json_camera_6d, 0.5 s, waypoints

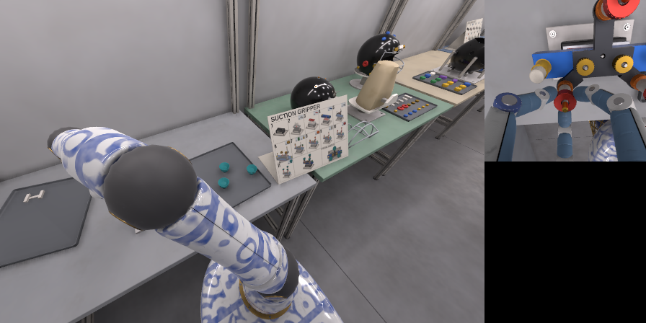R -368 134 573, 0 68 73, 100 6 -6, 23, tips 0 -20 146, 17 10 146, -17 9 146. Base. Head -30 47. Camera 657, 0 -68 -73
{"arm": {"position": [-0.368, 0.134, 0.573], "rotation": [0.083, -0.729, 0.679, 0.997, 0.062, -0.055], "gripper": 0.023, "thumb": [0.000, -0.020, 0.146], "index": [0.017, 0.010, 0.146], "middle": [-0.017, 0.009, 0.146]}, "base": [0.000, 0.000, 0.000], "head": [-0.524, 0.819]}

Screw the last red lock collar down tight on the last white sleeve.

{"arm": {"position": [-0.368, 0.133, 0.573], "rotation": [0.083, -0.730, 0.679, 0.997, 0.062, -0.055], "gripper": 0.033, "thumb": [0.000, -0.025, 0.146], "index": [0.021, 0.013, 0.146], "middle": [-0.022, 0.012, 0.146]}, "base": [0.000, 0.000, 0.000], "head": [-0.524, 0.819]}
